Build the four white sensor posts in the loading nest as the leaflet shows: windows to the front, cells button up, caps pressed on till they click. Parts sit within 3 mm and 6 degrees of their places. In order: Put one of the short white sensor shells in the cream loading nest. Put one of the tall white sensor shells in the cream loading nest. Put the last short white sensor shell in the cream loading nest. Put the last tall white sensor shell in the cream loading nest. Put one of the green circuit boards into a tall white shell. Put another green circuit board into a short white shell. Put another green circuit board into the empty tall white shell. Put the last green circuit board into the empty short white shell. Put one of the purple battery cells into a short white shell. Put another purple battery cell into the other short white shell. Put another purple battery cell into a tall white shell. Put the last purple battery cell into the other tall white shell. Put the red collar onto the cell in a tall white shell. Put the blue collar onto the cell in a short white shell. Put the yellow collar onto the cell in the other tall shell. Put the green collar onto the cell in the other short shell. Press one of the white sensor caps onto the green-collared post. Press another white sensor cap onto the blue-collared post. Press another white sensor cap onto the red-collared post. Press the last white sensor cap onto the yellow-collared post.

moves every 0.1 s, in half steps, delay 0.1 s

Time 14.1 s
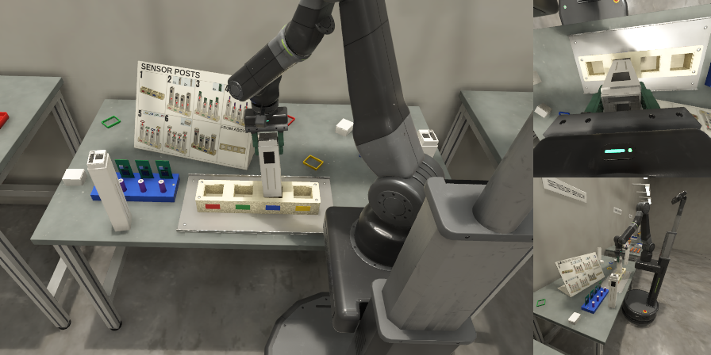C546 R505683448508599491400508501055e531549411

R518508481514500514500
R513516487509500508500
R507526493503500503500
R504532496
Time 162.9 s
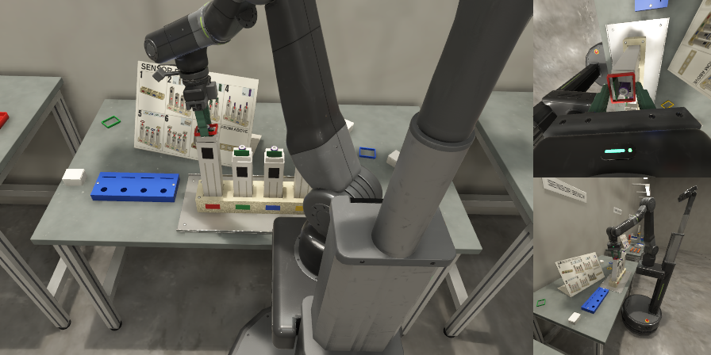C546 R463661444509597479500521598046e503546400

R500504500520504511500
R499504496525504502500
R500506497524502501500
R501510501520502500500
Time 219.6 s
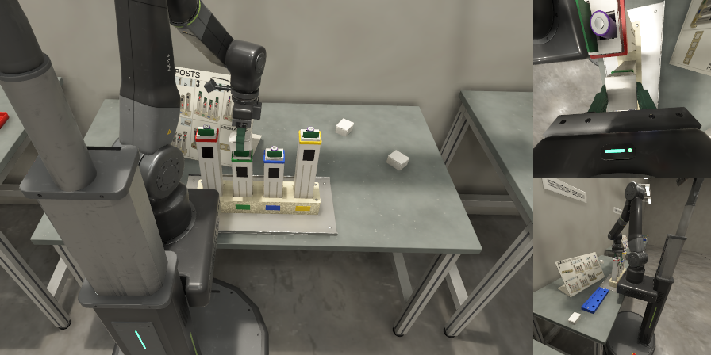C546 R485674445491598483502517598046e452539419

R500512500
R500510500
R501508499
R504502499
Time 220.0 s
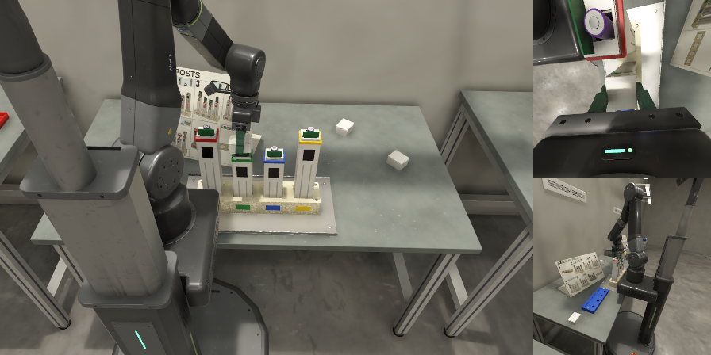C546 R484676445491598483503517598046e454540422

R504500499500502506500
R501502499499502518500
R501504499496502527500
R503504500498502528500
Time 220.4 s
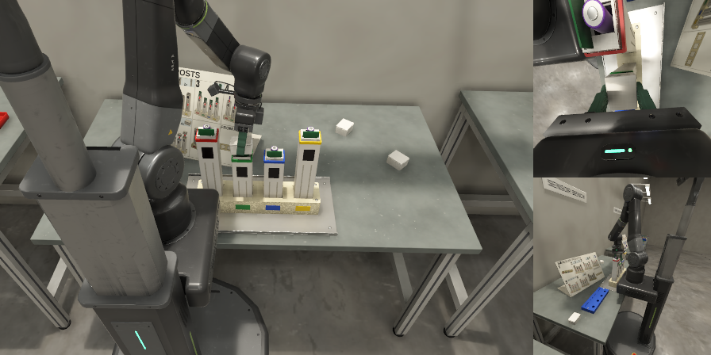C546 R485677445484597483502518598046e457541424

R500504500499504527500
R496502496499502516500
R491500492499500504500
R490500490500500492500
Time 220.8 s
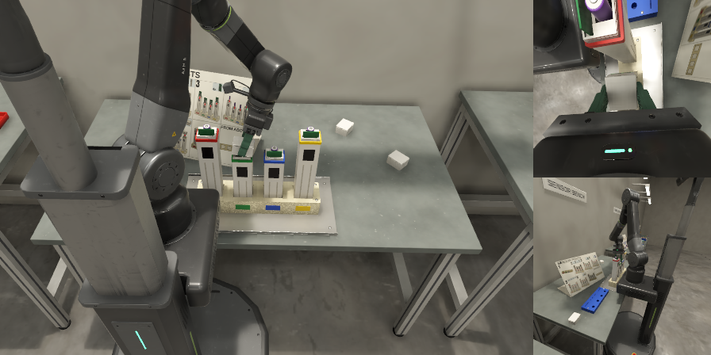C546 R486678445467593482501519598046e464544428

R494504494500500477500
R499506496505498477500
R500504497517496488500
R503504497525496497500
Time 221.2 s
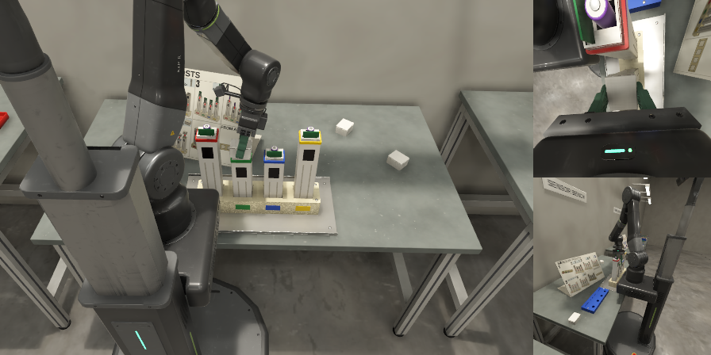C546 R484679444478596483502518598046e460542426

R501504499525498500500
R499504499517498500500
R499502499508500500500
hold
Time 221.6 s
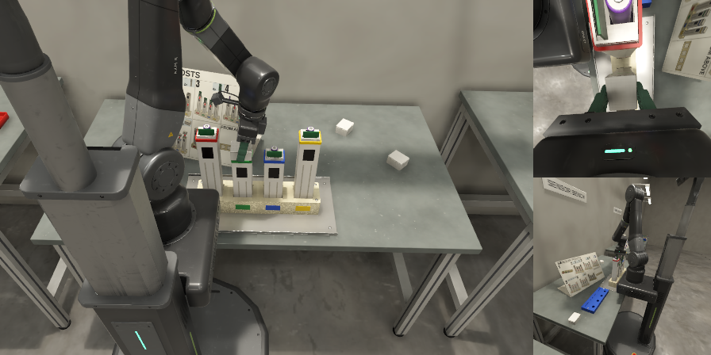C546 R485680443480598499500501600046e459541420

hold
R499502501
R499506501
R499506501
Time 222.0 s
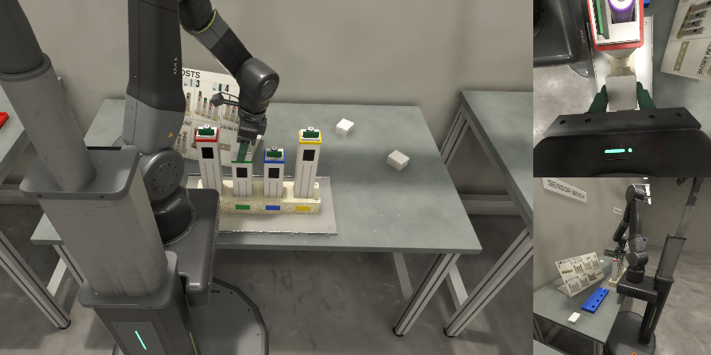C546 R485680444480598500501500600046e459541420

R497506500
hold
hold
R497502500
R497500500500500500514
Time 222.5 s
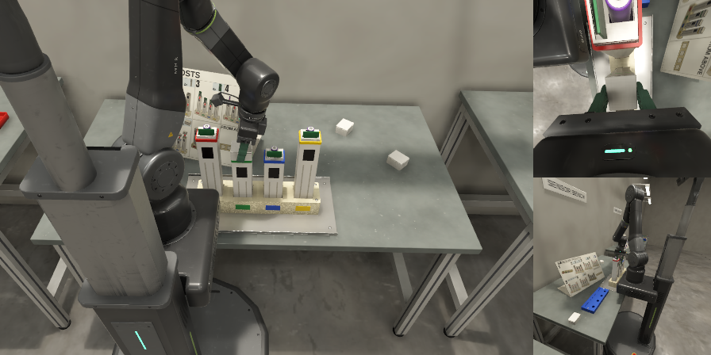C546 R485680444480598500501500600046e459541421

R497498500
hold
hold
hold
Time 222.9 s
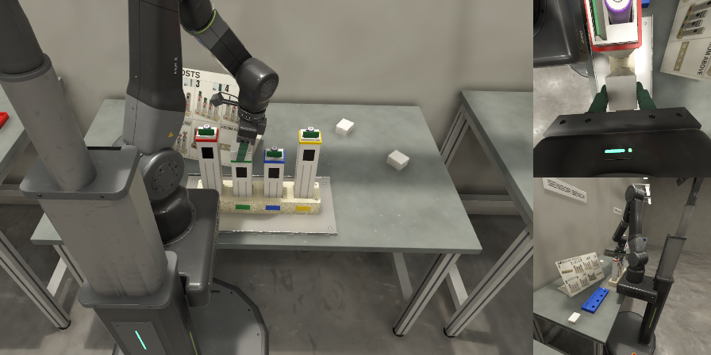C546 R485680444480598500501500600054e459541421

hold
hold
hold
R499484499
R497466497
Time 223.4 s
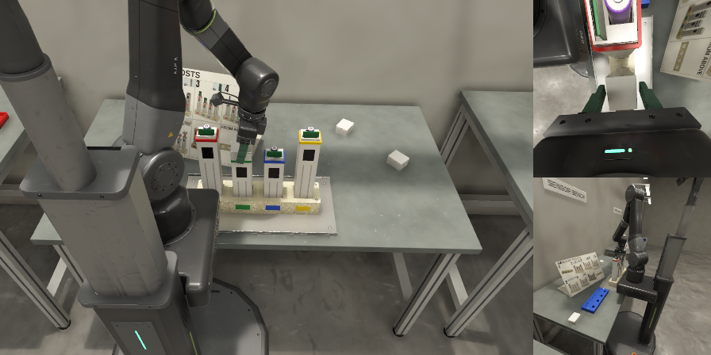C546 R485680444479598500501500600060e459541420

R494440497
R494420500
R497412500
R500414500
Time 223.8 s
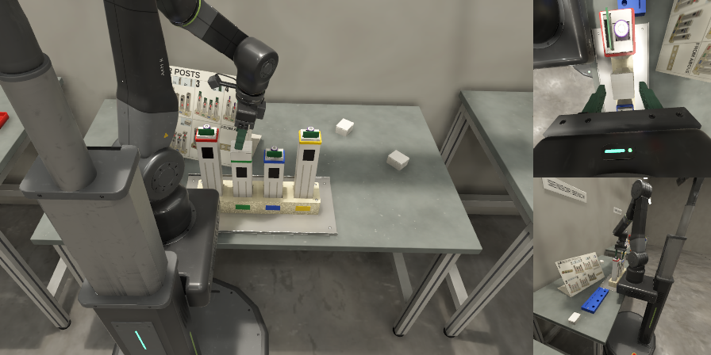C546 R484665444480598500501500600060e450537409

R500432500
R501454501
R501478501
R500494500
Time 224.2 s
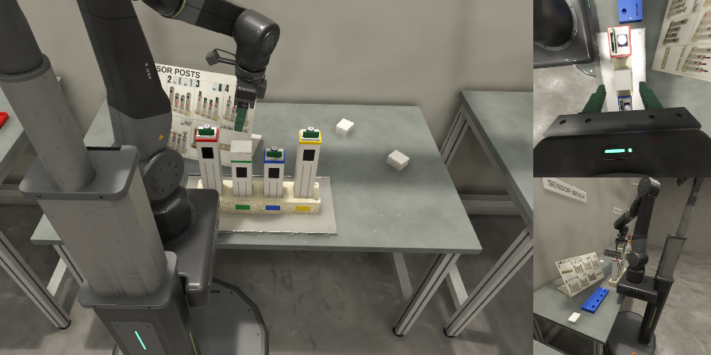C546 R485652444480598500501500600060e442536398

hold
hold
B499497500
B495487500
B490473499
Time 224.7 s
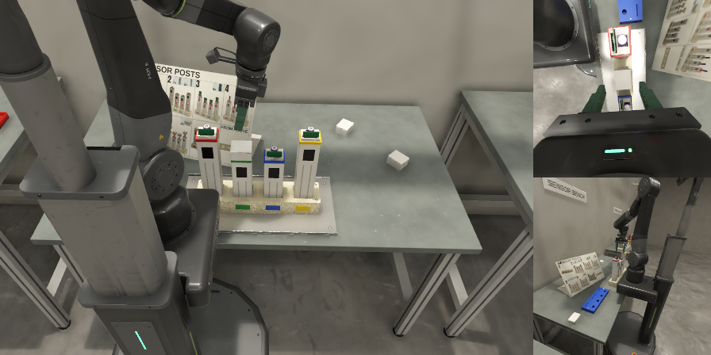C546 R485652444480598500501500600060e442536397

B486461499
B483452499
B481447498
B481446498
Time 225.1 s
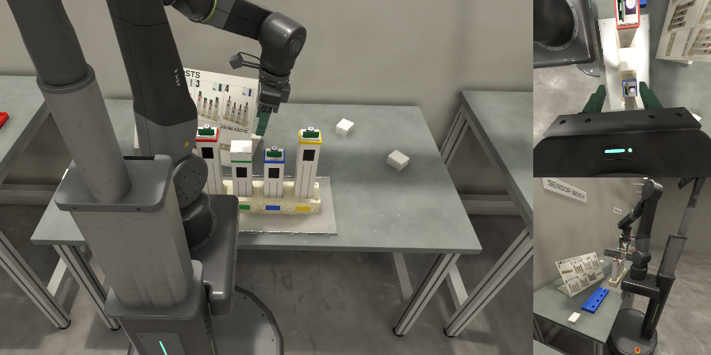C546 R501652438480598500501500600060e458536391

B482450499
B485457499
B489467499
B493480499
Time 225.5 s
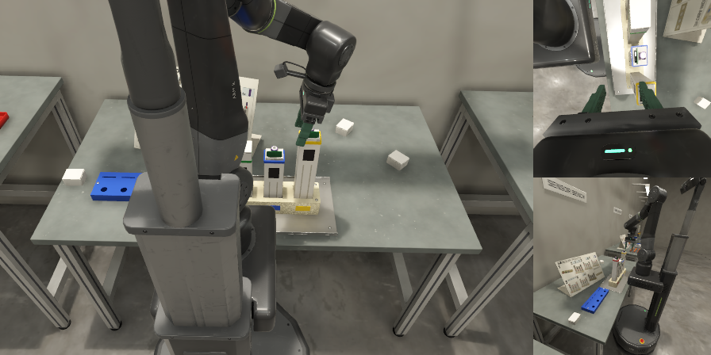C546 R524652429479598500501500600060e480536383

hold
hold
hold
hold
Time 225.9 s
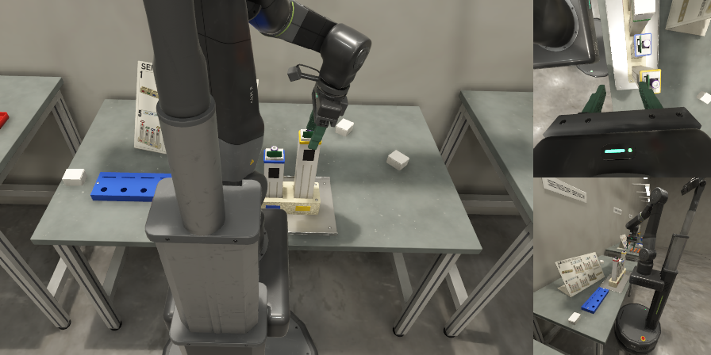C546 R528652428480598500502500600060e485536381

hold
hold
hold
R506498517500496500513
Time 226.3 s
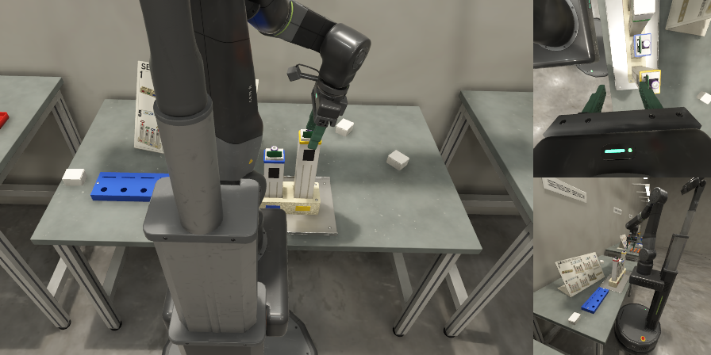C546 R529652428479598500502500600060e485536382

R516498538500490497500
R528498566500484497500
R535498590501478496500
R541502604500474494500
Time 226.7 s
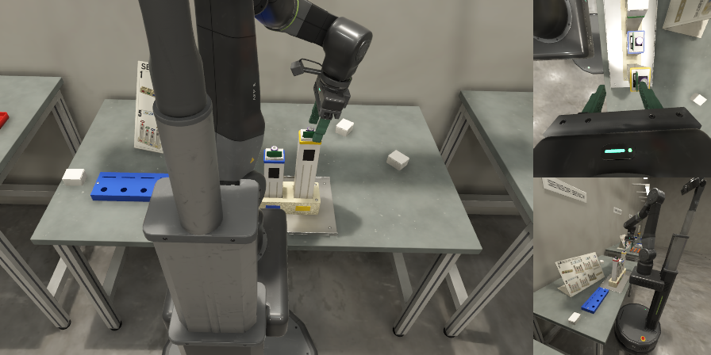C546 R532651436481598499494500600060e489536388

R543510605501474493500
R541532601503474494500
R540556594503476494500
R541574590503478494500
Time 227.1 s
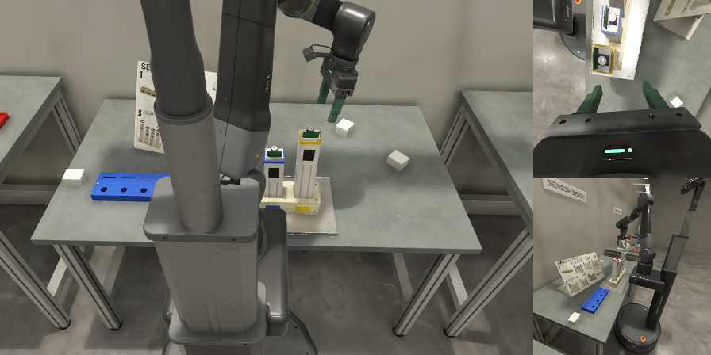C546 R542654459485599496474500597073e500541407

R538582587504478496500
R538582590504478496500
R540580591503478494500
R539580589504476493500
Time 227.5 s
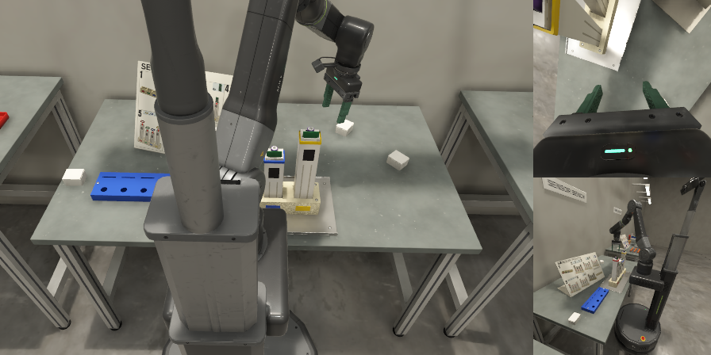C546 R551672479489599495458500591073e511553430

R538580587506476494500
R538580590504478496500
R540582594504478496500
R540580594506476494500
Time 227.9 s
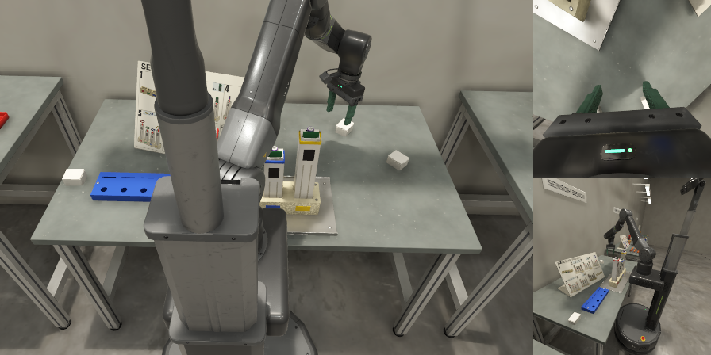C546 R560690500494600495442501582073e519571449

R541578590506476494500
R541576587507478496500
R539574586506478497500
R532566576504480496500
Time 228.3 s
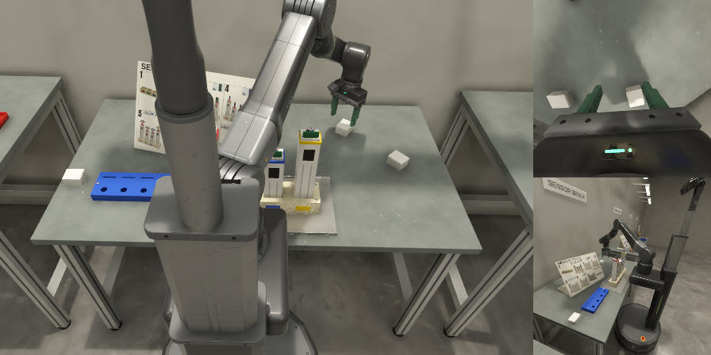C546 R570708521497600497429500570073e525593464

R525554560504484496500
R518538542504488499500
R513524527504492499500
R507512515
